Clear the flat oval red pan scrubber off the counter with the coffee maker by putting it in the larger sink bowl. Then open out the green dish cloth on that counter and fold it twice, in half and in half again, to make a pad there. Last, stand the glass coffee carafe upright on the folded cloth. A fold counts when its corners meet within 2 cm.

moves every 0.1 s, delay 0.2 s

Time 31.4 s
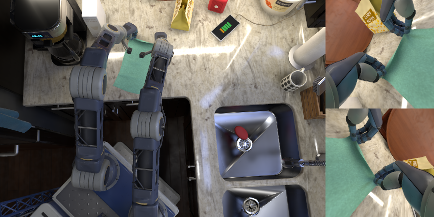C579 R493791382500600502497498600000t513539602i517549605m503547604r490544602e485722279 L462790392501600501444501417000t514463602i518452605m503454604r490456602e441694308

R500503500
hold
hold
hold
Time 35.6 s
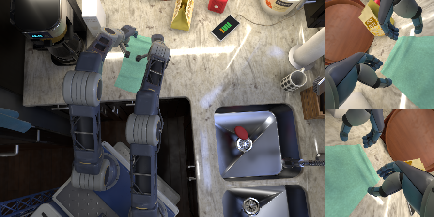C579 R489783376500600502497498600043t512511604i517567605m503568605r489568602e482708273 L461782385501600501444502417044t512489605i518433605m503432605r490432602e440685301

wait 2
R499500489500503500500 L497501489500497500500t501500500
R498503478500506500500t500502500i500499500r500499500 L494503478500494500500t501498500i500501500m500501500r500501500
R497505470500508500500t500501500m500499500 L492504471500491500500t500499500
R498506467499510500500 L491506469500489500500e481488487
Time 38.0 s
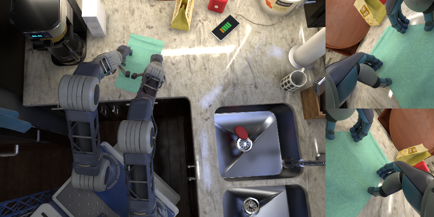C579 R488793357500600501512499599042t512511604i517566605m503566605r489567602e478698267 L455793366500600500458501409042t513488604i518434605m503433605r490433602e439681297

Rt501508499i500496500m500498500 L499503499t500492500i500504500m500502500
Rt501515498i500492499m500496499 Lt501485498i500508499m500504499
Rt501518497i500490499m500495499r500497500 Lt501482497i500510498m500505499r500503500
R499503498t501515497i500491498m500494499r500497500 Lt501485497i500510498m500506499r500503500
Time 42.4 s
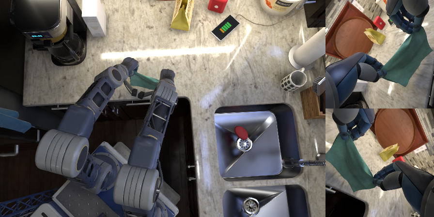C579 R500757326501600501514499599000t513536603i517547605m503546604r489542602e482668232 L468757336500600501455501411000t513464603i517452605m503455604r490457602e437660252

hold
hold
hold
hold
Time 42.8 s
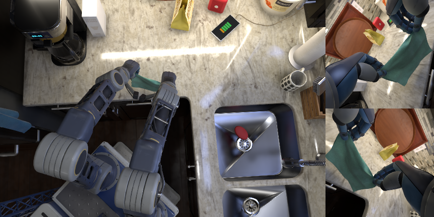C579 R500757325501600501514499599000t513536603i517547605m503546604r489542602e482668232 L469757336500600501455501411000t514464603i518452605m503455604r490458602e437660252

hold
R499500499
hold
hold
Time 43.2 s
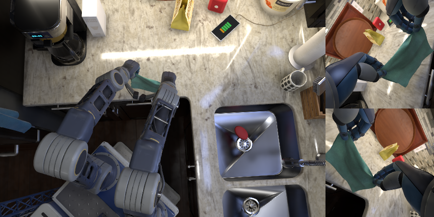C579 R500757325501600501514499599000t513536603i517547605m503546604r489542602e482668232 L469757336500600501455501411000t514464603i518452605m503455604r490458602e437660252

hold
hold
hold
hold
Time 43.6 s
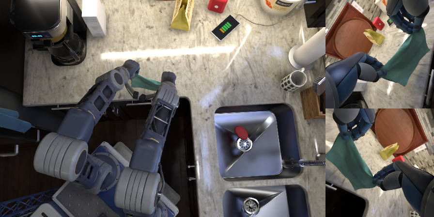C579 R500758325501600501514499599000t513536603i517547605m503546604r489542602e482668232 L469757336500600501455501411000t514464603i518452605m503455604r490458602e437660252

hold
hold
hold
hold
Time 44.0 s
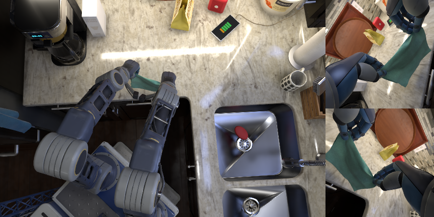C579 R500758325501600501514499599000t513536603i517547605m503546604r489542602e482668232 L469757336500600501455501411000t514464603i518452605m503455604r490458602e437660252

hold
hold
hold
hold
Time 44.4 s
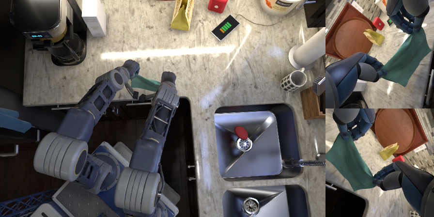C579 R500758325501600501514499599000t513536603i517547605m503546604r489542602e482668232 L469757336500600501455501411000t514464603i518452605m503455604r490458602e437660252

hold
hold
hold
hold
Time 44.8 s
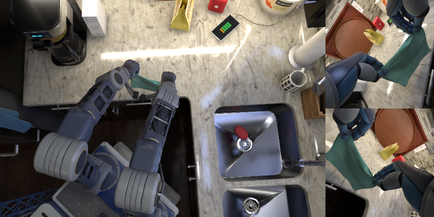C579 R500758325501600501514499599000t513536603i517547605m503546604r489542602e482668232 L469757336500600501455501411000t514464603i518452605m503455604r490458602e437660252

hold
hold
hold
hold
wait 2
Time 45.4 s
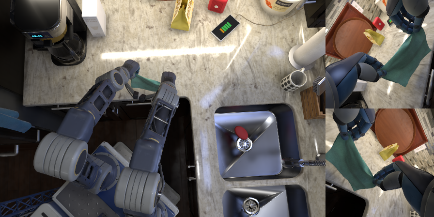C579 R500758325501600501514499599000t513536603i517547605m503546604r489542602e482668232 L469757336500600501455501411000t514464603i518452605m503455604r490458602e437660252

hold
hold
R501506502 L500506501
R501513505 L501513504
R502518508 L502519508
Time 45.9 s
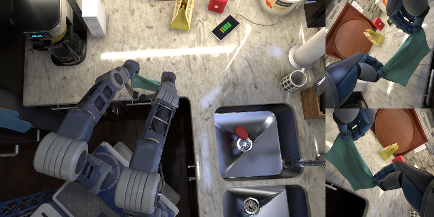C579 R500759326501600501514499599000t513536603i517547605m503546604r489542602e483668233 L469758336500600501455501411000t514464603i518453605m503455604r490458602e437660253

R503521510500500500500 L503522511
R505523514498501501500 L504523515497500501500
R506522518495500502500 L505521518495500501500
R507521520494500502500 L507520520494501502500
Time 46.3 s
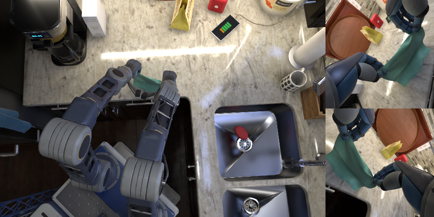C579 R502768331500600499515501599000t513536603i517547605m503546604r489542602e485673241 L470768341500600499456499410000t514464603i518453605m503455604r490458602e439663265

R506520521493500502500 L506519521493500502500
R506518522493500502500e497526531 L507518522493500502500
R507517522492500502500 L506517522493500502500
R507517522491500503500 L506517522492500503500
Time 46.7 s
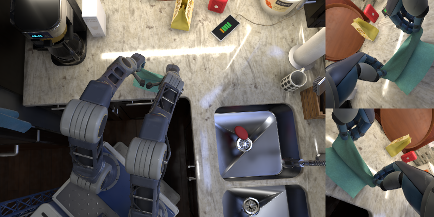C579 R505777340496599489515512598000t513536603i517547605m503546604r489542602e486683254 L473777350497599488455488411000t514464603i518453605m503455604r490458602e450670278

R507517522491500503500 L507516522491500503500
R507515521491500503500 L507515521491500503500
R506514520491500503500i499490497 L506514520491500503500
R506513518491500502500 L505513518491500503500
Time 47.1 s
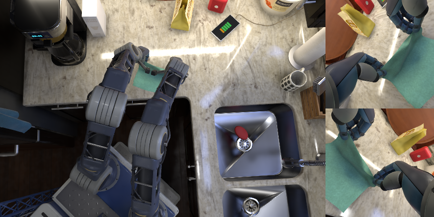C579 R508785350492596475514526596000t513536603i517547605m503546604r489542602e487698267 L476785360492596475456474414000t514464603i518453605m503455604r490458602e461680289

R505511516492500502500i500490496m500497499r500499500 L504511516492500502500
R504508512494501502500t501513495i500490496m500497499 L503508512493499502500
R503506508495501502500 L502506509494499501500
R502503504497500501500t500506497i499495497m500501499r500504500 L501503504497500501500t500495498i499505498m500499500r499496500
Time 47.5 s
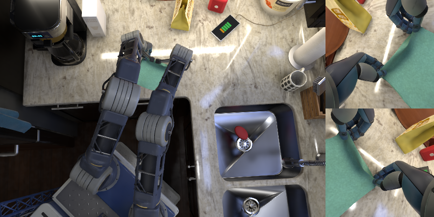C579 R510790357488592463513538591000t514536603i518547605m503545604r489542602e491714276 L478790367489592463458461418000t514464603i518453605m503455604r490458602e467691297

Rt500495500i500504499m500507500r500510500 Lt499507501i499496500m500492501r500490500
Rt499486501i500510500m500511501r500513500 L500498499t499514502i500491500m500488501r500488500
Rt499485502i500511501m500510501r501509500 Lt499516502i500490500
Ri500507501r500508500 Lt500510501r500492500
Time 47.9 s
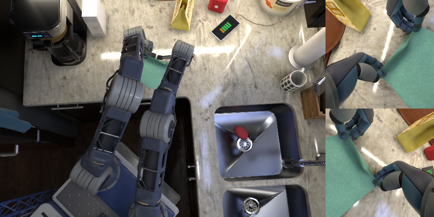C579 R511791358487591460513541590007t513531603i518551605m503552605r489550602e493718277 L479791368488591460458459419008t513469603i517449605m503448605r489450602e468693299

hold
Rt500499500
R499498500501500500500 L500499499
R500498503504500499500 L501498503504500498500
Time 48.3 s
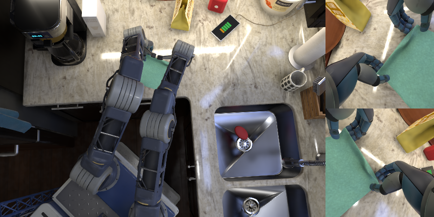C579 R511791358487591460513541590024t512521605i518558606m503558605r489558602e493718277 L479791368488591460458459419024t513479604i518442605m503443605r489442602e468693299

R502497507507500498500 L503497508507500497500
R504496512511500496500 L504496512511500497500
R505494515514500495500 L505495515514500496500
R503485510515499495500 L502485511516500495500
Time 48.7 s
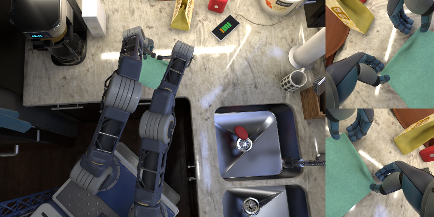C579 R512791362491595470514531594024t512521604i518558606m503558605r489558602e492716276 L480790372491595469457469416024t513479604i518442605m503443605r489442602e467692298

R501478503516498496500t500499500i500501500m500501500r500501500 L500477504516501495500t500501500m500499500r500499500
R500477493513493497500 L496478497512506496500
R500483484508487498500t500497500i500502500m500502500r500502500 L494484494508513497500t500502500i500498500m500497500r500498500e470486496
R500490480504482500500t500498500 L494489494504519498500t500502500
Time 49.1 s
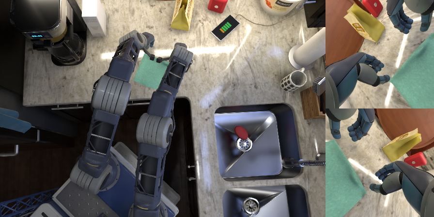C579 R513783364498600491510509599025t512521604i518558606m503558605r489559602e492704270 L480783376497600491452490413025t513479604i518442605m503442605r489441602e457684295

R500495479502478501500t500497500i500503500m500503500r500503500 L495493494502522498500t500503500i500497500m500497500r500497500
R500496478501476501500 L494495495501523498500
R499496477501476501500t500497500i500503500m500503500r500503500 L493496495500524499500t500503500i500497500m500497500r500497500
R500497477501476501500 L493497494500524499500
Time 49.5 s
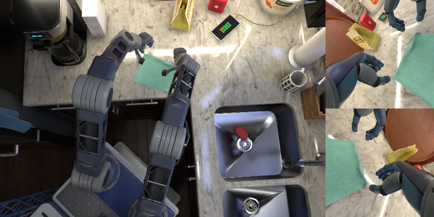C579 R513780356500600495479505598031t512518604i518561606m503561605r489562602e504696263 L478780374498600496427496432030t513482604i518439605m503439605r489438602e445682297

R501498477501476501500t500497500i500503500m500503500r500503500 L493497494501523499500t500503500i500497500m500497500r500497500
R501497477501477501500 L492497494501523499500
R500498477501477500500t501497500i500503500m500503500r500503500 L492497494500524499500t500504500i500497500m500497500r500497500
R500498477501476500500e514501494 L493497494500524499500t500503500
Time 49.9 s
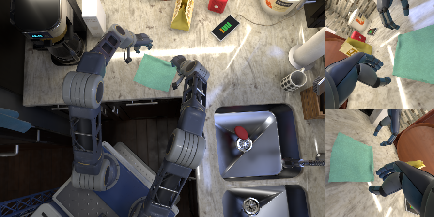C579 R513780346500600497446503584037t512515604i518564606m503564605r489565602e516695257 L475779372498600498407497462037t512485604i518436605m503436605r489435602e439684300

R500498477500476501500t500497500i500503500m500503500r500503500 L493497494500523499500t500503500i500497500m500497500r500497500
R500497477500477501500 L492496494500523499500t500502500
R501498478501478501500t500497500i500502500r500502500 L492497494500523499500t500502500i500498500m500498500r500498500
R500498481501481501500 L494497495501519499500
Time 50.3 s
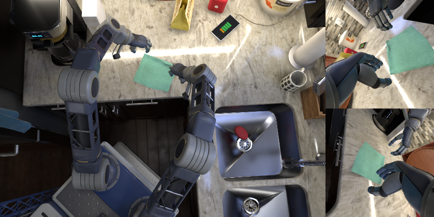C579 R513779337501600498419502559043t513512604i518567606m503568605r489568602e522695253 L472778370499600499400499498043t512488604i518433605m503432605r489432602e435688304

R500498486500486500500 L496498496501514499500
R500499492500492500500 L497498498500507500500
R499499497
hold
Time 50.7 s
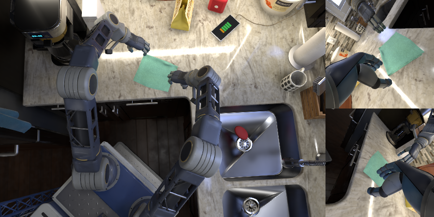C579 R514779331500600499408501540045t513510604i518568606m503568605r489569602e525696252 L470777368499600500402500519045t512489604i518432605m503431605r489431602e434691307

hold
R490502501
R478505504 L501500498
R466507506 L510504495500502499500
R459509507500501500500t500501500i500499500r500499500 L522508492500503499500m500501500
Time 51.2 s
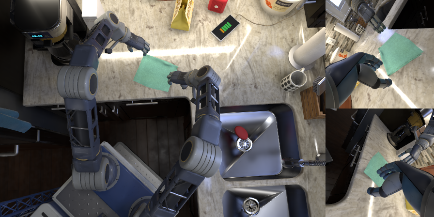C579 R510779331500600499408500540045t513510604i518568606m503568605r489569602e523696253 L470777368499600499402499519045t512489604i518432605m503431605r489431602e434691307

R456510508 L533512488500504500500
R458511508500501500500 L540516486500505500500e523507503
R466513506 L537518487500504500500
R475514503 L530517489500503500500
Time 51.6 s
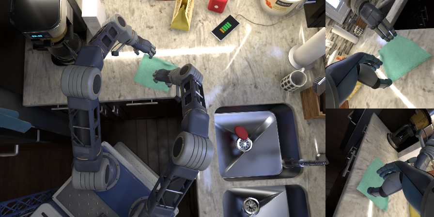C579 R493784335500600499409500541044t513511604i518568606m503568605r489568602e516697258 L481782364500600499403500524045t512489604i518432605m503432605r489431602e440693308

R486514501 L518516493
R495514500 L507515496
R499512499 L501513498
R500508499 L500509499
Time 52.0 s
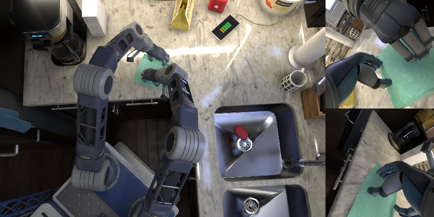C579 R484790337500600499409500541044t513511604i518567606m503568605r489568602e514700262 L492790361500600499404500528045t512489604i518432605m503432605r489431602e445697310

R500503499 L500504499
hold
L499500499
Ri500501500m501500500
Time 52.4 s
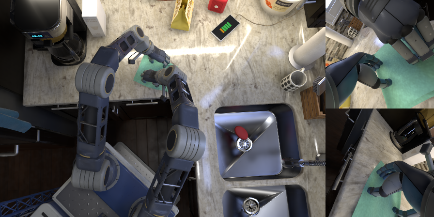C579 R484793337500600499409500541044t513511604i518567606m503568605r489568602e514701262 L492793361500600499404500528045t512490604i518432605m503433605r489431602e445698311

Lt501499500
R501502499 L500501499
R501503498 L500502499
Lm501499501
R500503499r500496500 L499503499i500501500m500500501r500505500
R500504499t500508500i500495500m500498500r500494500 Lt500492499i500505500m500502500r500506500
Rt501516498i500491499m500496500 Lt501484498i500509500m500504500
Rt501522496i499488498m500494499 Lt501479496i500511499m500506499r500503500
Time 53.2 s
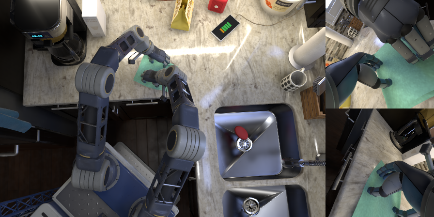C579 R484793337500600499409500541044t513511604i518567605m504568605r489566602e514701262 L492793361500600499404500528044t513490604i518432605m504433605r489434602e445698311

Rt501519496i499488498m500493499r500497500 Lt501482496i500511498m500507499r500504500
Rt501513496i500490498m500493499r500495500 Lt501488497i499510498m500507499r500506500
Rt500507498i500493499m500494500r500494500 Lt500493499i499508499m500506500r500506500
Rt500504499i500494499m500495500r500494500 Lt500495499i500506499m500505500r500506500
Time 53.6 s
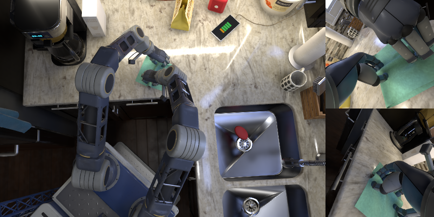C579 R483794337500600499409500541013t514532601i517556604m504560604r489561602e515702262 L492794361500600499404501528014t514469601i518444604m504440604r489439602e445698311

R501503498t500501500i500497500r500495500 L499502499t500497500i500504500r500505500
Rt500497502i500499501m500499501r500496500 Lt500501501i500501500m500502501r500505500
R501504498t499495503i500501502r500497500 L499503499t499505502i500499501m500500501
Rt499494503i500502502r500497500 Lt499506502r500503500
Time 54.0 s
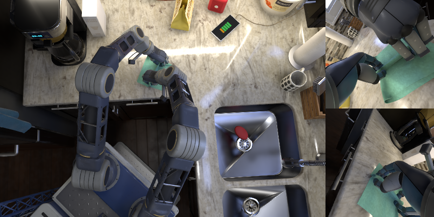C579 R484794337500600499409500541003t514536600i517550603m504554603r489554602e515702262 L492794361500600499404501528003t514464600i517450603m504447603r489446602e445698311

Lt499505502i500498502m500499502
Rt500495501i500503501m500501501r500499500 Lt499505502i500497502r501500500
Rt500495502m499499501r500502500 Lt499505503i500498502m500501502r500498500
Rt500501501i500501501m500501501r500499500 Lt500498500i500499501m500499501r500501500
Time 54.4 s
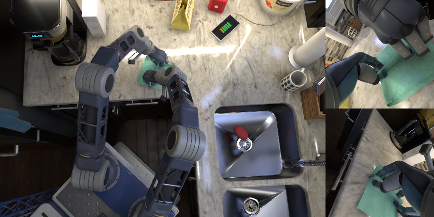C579 R483794337499600499409500541007t513532602i517550604m504553604r489551602e515702262 L493794361500600499404501528008t513469603i517450604m504448604r490449602e445698311

R501504498t501509497i500497499m500499500 L498504499t501490497i500504499m500502500r500503500
Rt502515494i500493498m500497499 L498503499t501486495i500506498m500503499r500504500
Ri500493498r500498500 Li500506498
Rt501510496 L498503499t501489496i500506498m500503500
Ri500493498m500498500 Lt501488495i500507497m500503499
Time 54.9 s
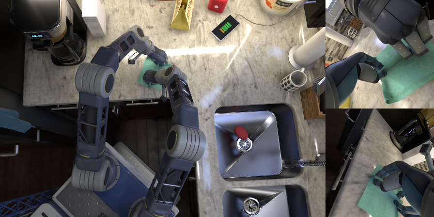C579 R484794337500600499409500541001t514536601i517549603m503551603r489550602e515702262 L492794361500600499404501528001t513465602i517451604m504450604r490452602e445698311

Rt501511496r500499500 Li500508498r500501500
Ri500492498m500498500r500499500 L499504498t501488495m500503499
Rr500498500
Rt501512495m500497499 Lr500501500
Ri499491497 Lt501487494i499508497m500503499
hold
Rm500497499
hold
Rr500499500
hold
L498503499
R501500498 L498499499
R501495498 L499494499
R500487498t501513494 L499486499
